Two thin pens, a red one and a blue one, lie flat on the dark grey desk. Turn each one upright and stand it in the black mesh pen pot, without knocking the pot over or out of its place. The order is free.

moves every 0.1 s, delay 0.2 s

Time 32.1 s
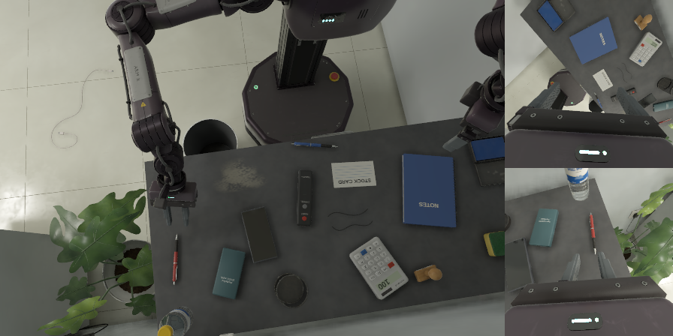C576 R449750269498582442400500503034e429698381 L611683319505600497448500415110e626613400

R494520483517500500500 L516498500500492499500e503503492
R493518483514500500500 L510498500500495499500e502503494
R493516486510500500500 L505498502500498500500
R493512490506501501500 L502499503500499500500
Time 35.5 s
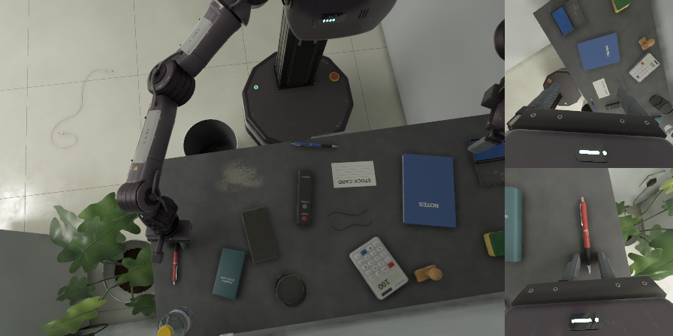C576 R445769258500595469400500502034e450705353 L619682319507600497460500408110e629614398

hold
R501500501500500500466
hold
hold
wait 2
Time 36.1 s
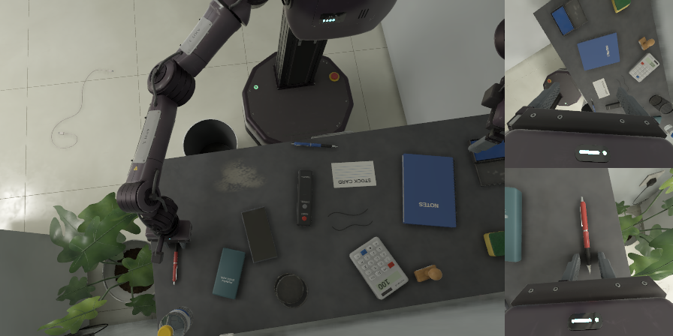C576 R445769258499595470400500502034e450705353 L619681319507600497460500408110e629614398

hold
hold
hold
hold
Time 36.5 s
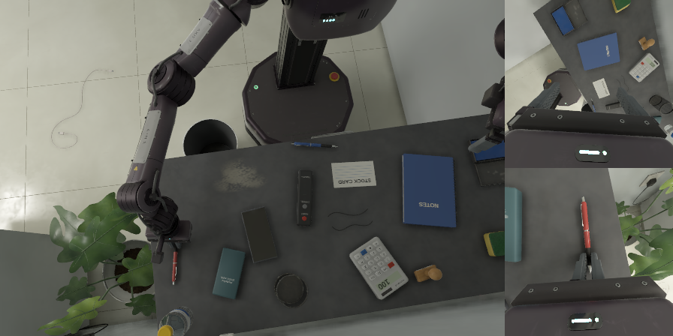C576 R445769258500595469400500502008e450705353 L619681319507600497460500408110e629614399

R501492502
R502481502500498500500
R504475502501493500500
R505477503503488501500
R506482503503486501500
R506485503504486500500e510481487
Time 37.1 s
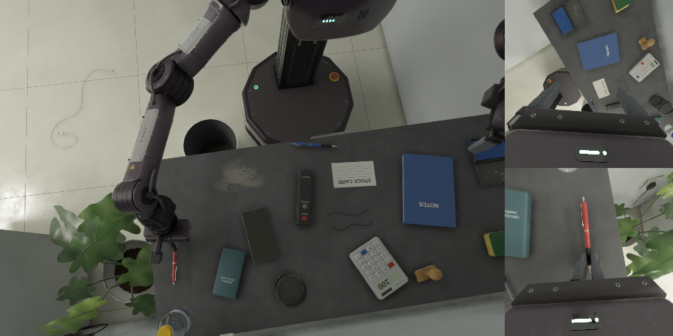C576 R446762258502596471400500495008e450701351 L619681319507600497460500408110e629614399

R506487503504486500500e509472486
R506485503503485501500e508467486
R505485504503485502500e510468487
R506485505504485502500e517470486 Le499501496
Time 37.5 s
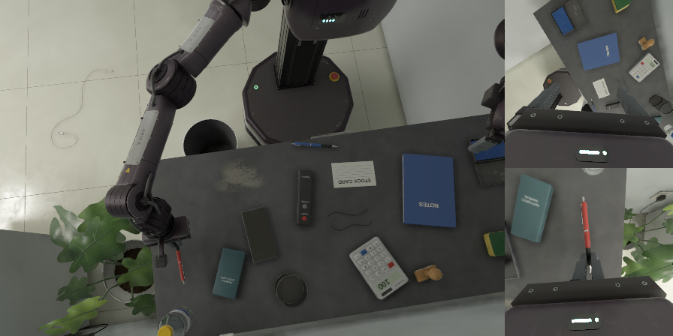C576 R449756259507597477404500473008e453690347 L619681319507600497460500408110e629614399

R508484505505483502500e522471483
R509484505505482503500e526475483
R509483506505482504500e529479484
R510484506505482504500e529483485
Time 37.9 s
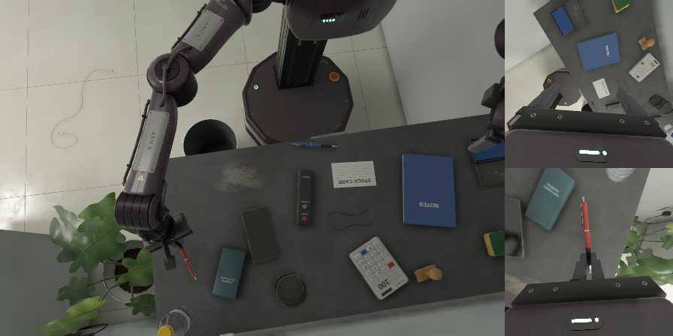C576 R451750260509598485414500450008e460677342 L619682319507600497460500409110e629615399

R511486506504483504500e528488488
R511485506504483505500e525492489
R511486507504482505500e525492491
R512487507504482505500e523492493
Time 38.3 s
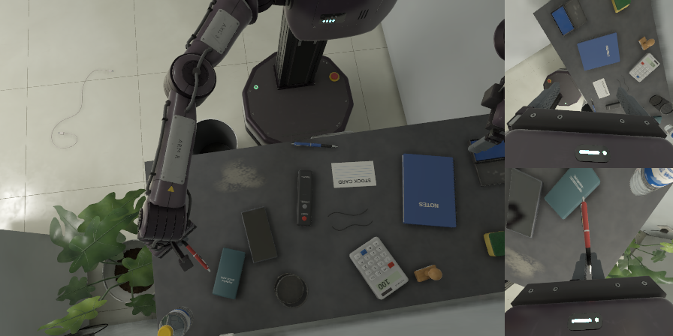C576 R455743261506600494430500428008e470670338 L619681319507600497460500408110e629614399

R513487506504483506500e520491495
R514487507504483506500e517490497
R514487507503482506500e516489497
R513487506503483506500e513489499
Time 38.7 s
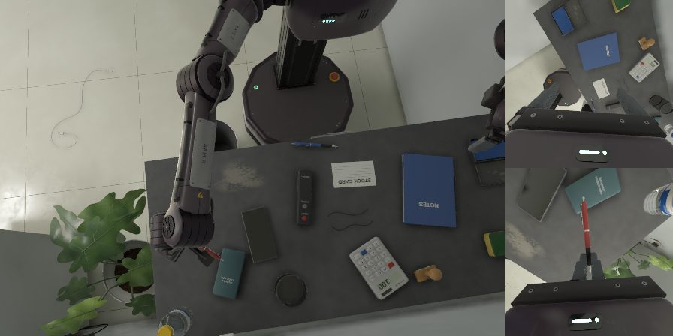C576 R460737262498600500452499412008e478665336 L619681319507600497460500408110e629614399

R514487505502483507500
R515488504502483508500
R514487503501483508500
R514487502501483508500
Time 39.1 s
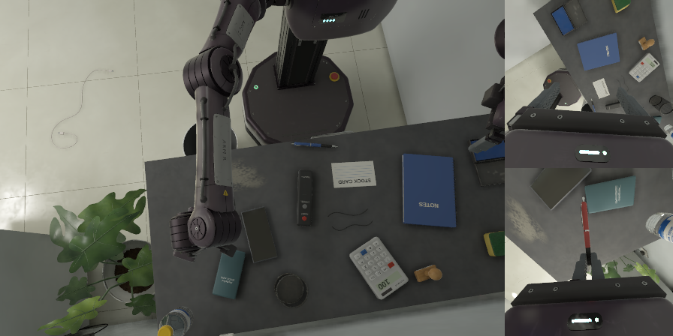C576 R466731263488599502477499403008e481659337 L619681319507600497460500408110e629614398

R515487501501483508500
R515488500500484508500
R515488499499484508500
R516488497499484509500
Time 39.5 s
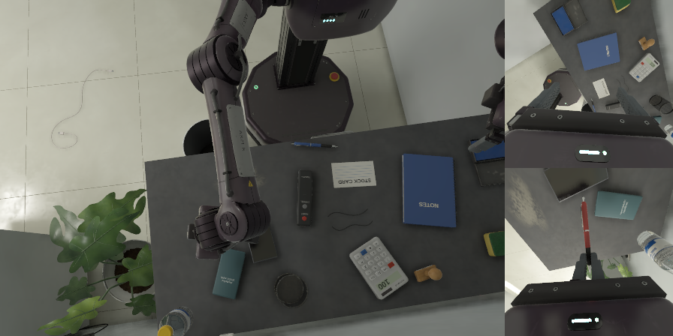C576 R472726263475597499503500400008e484652339 L619681319507600497460500408110e629614398

R516487495498484509500
R516488494498484509500
R517488493497484509500
R517489491496484510500
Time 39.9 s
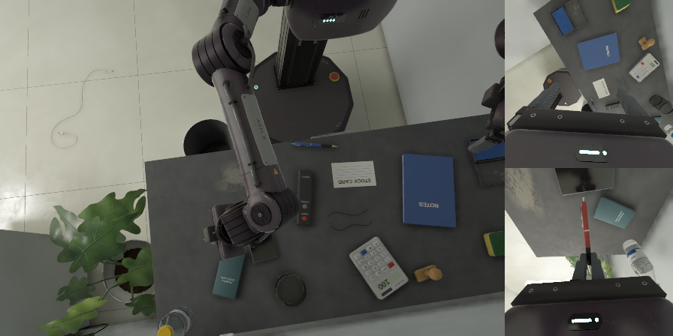C576 R479721261464593489528500404008e487647341 L619681319507600497460500408110e629614398

R518488489495484510500
R519489487495484509500
R519489485494485509500
R519490483493485509500e509502498
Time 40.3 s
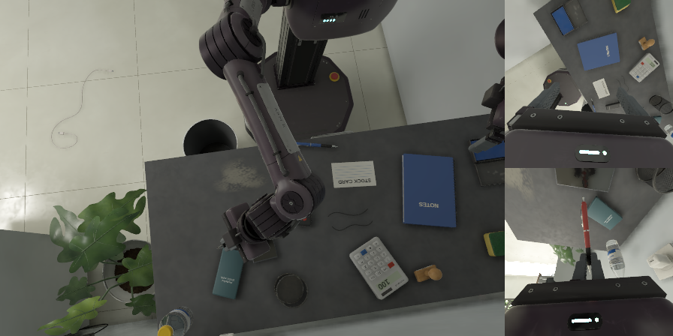C576 R487716256455586474551500414008e491643342 L619681319507600497460500408110e629614398

R520491481493485509500e507506496
R521492479492485508500e507507494
R523491476491485508500e505509494
R524492476490486508500e505513492
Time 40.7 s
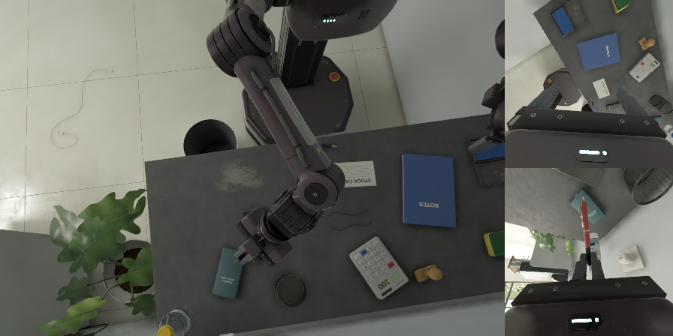C576 R496712247452576455569500428008e494643342 L619681319507600497460500408110e629614399

R525493474490486508500e505516491
R526494473489486508500e505517490
R528495472488487507500e504519491
R528497474488487506500e504519491
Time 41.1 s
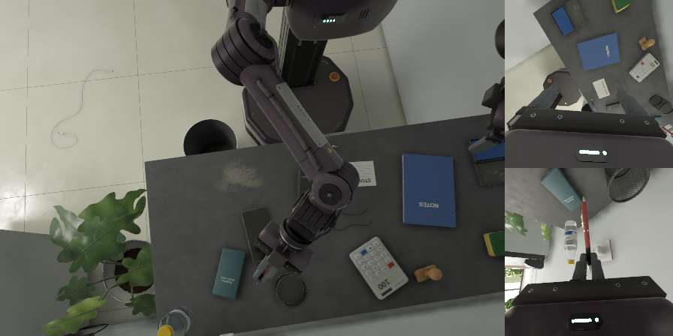C576 R507709236456562435583500444008e495649339 L619681319507600497460500408110e629614399

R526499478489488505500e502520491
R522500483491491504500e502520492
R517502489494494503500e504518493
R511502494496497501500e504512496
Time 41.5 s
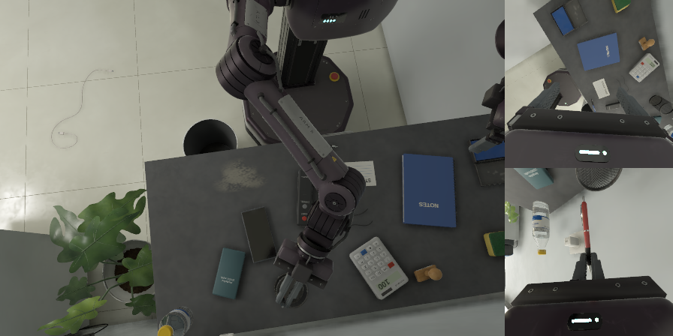C576 R519709225464546419592500460008e496657336 L619682319507600497460500408110e629614399

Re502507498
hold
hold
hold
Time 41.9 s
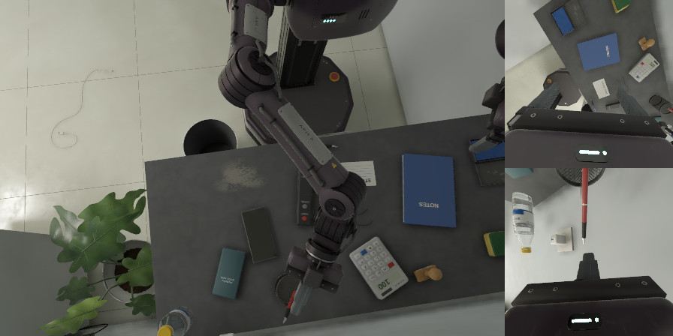C576 R523709222467542415593500463000e496659335 L619681319507600497460500408110e629614399

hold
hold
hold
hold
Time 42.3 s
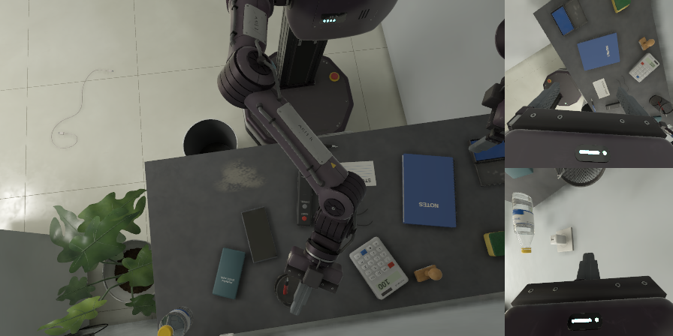C576 R523709222467542415593500463000e496659335 L619681319507600497460500408110e629614399

R503500513502503500534
R507501525504506499500
R511503537505509497500
R513505545507512496500
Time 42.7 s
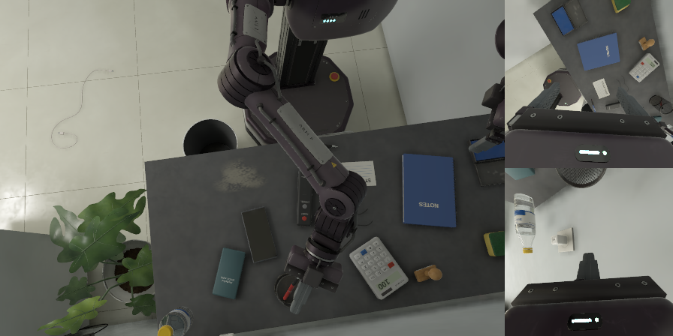C576 R524710225465544417592500461000e497659335 L619682319507600497460500408110e629614399

R516508551508513496500e525496502
R517510554509514495500e537479510
R517509554509515494500e545468519
R515508554508517493500e544471522
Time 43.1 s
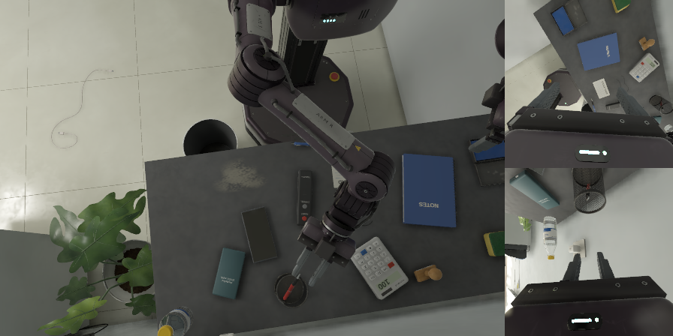C576 R530713245455554429584500446034e506654337 L619681319507600497460500408110e629614399

R513510554508517493500e537480521
R513512553508517492500e530486518
R513514551508516492500e524490515
R513515550507516492500e518492512
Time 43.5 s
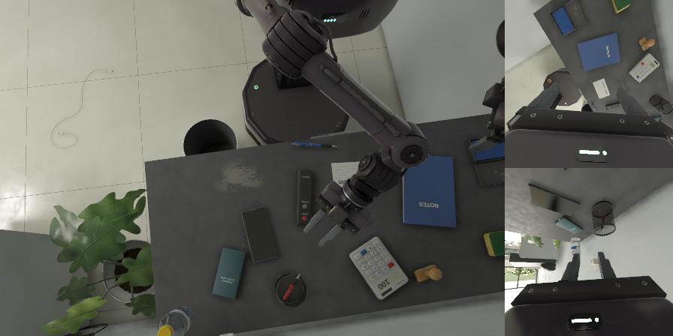C576 R536718268447567448570499428034e521643346 L619682319506600497460500408110e629614399

R513516549507516491500e514492512
R513517548506516490500e511491512
R513518547505516490500e505493509
R512519546505516490500e500495505
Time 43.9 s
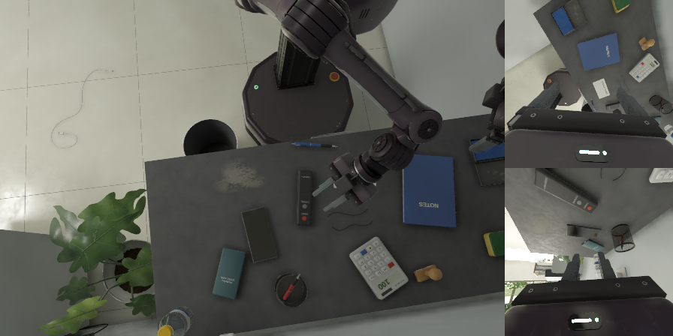C576 R542725289446578468551499414034e526638352 L619682319506600497460500408110e629614398

R511522545505516490500e493499498
R511523543504516489500e487503491
R511525541503515489500e485503491
R511527539503515489500e484506489
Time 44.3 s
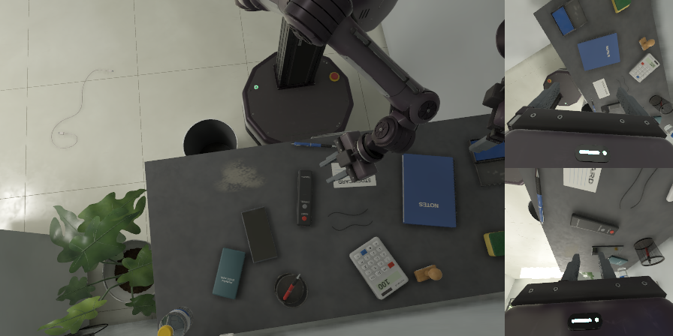C576 R548734308453587485529499404034e523636352 L619681319506600497460500408110e629614398

R510530537502515489500
R508533533501515489500
R506536527501514490500
R505535519501512492500
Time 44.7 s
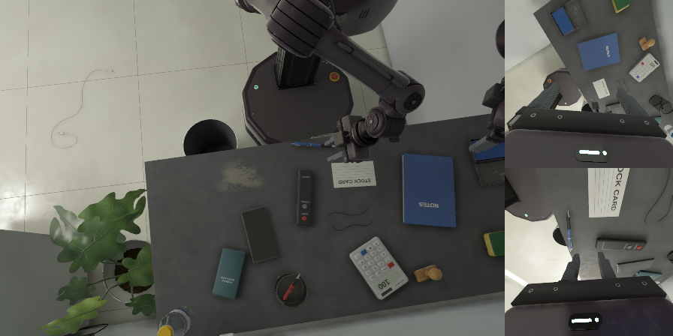C576 R553746325466594497507499400034e515641345 L619681319506600497460500408110e629614398

R503529511500508495500
R501522506
R500512503
hold
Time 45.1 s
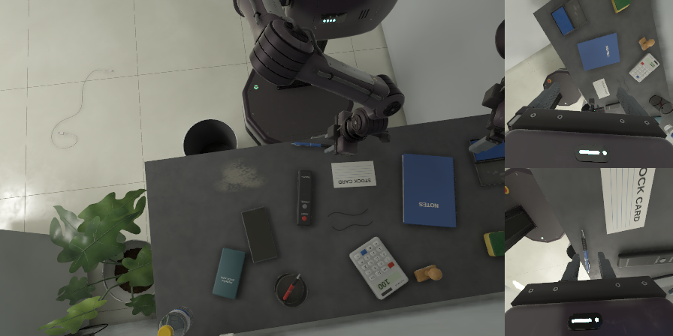C576 R554761332475597502491500400034e512650339 L619682319506600497460500408110e629614398

R499499501500500499500
hold
hold
hold
